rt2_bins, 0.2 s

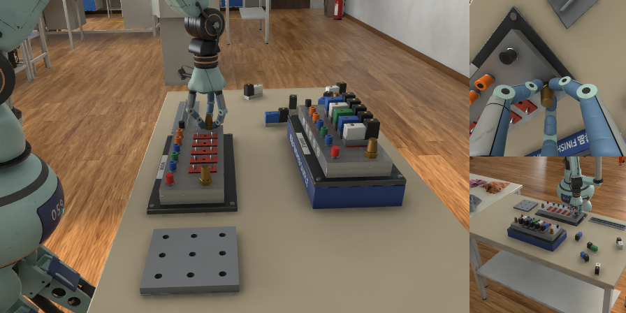R 397 231 882, -1 0 -100, 96 27 -1, 16, tips 0 -16 147, 14 3 145, -12 13 146. Base. Camera 381 -813 1294, 7 89 -44, 100 -9 -2

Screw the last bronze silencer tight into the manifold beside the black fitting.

0 128 128 128 128 127 130 253 128 121 131 137 127 132 125 136 132 128 128 128
